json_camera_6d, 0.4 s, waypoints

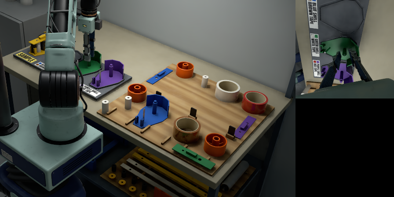R -248 -188 1789, -7 82 57, 27 -53 80, 32. Base. Camera 954, 7 -82 -57
{"arm": {"position": [-0.248, -0.188, 1.789], "rotation": [-0.961, -0.211, 0.180, 0.267, -0.531, 0.804], "gripper": 0.032}, "base": [0.000, 0.000, 0.000]}

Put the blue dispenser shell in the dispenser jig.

{"arm": {"position": [-0.207, -0.211, 1.723], "rotation": [-0.991, -0.123, 0.050, 0.111, -0.559, 0.822], "gripper": 0.037}, "base": [0.000, 0.000, 0.000]}
